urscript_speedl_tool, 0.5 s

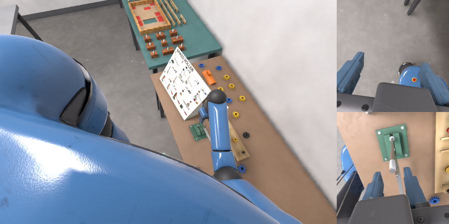R 204 752 334, 0 100 0, 95 0 33, 36. L -365 692 333, 8 91 41, 98 0 -19, 94. Base. Camera 1747, 0 89 45, 100 0 0

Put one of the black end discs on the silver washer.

speedl(in_tool([-0.140, -0.105, 0.007, 0.00, 0.00, 0.00]), a=5) # right
rq_move(81) # right
speedl(in_tool([0.000, 0.000, 0.000, 0.00, 0.00, 0.00]), a=5) # left
rq_move(0) # left
set_base([0.000, 0.000, 0.000])
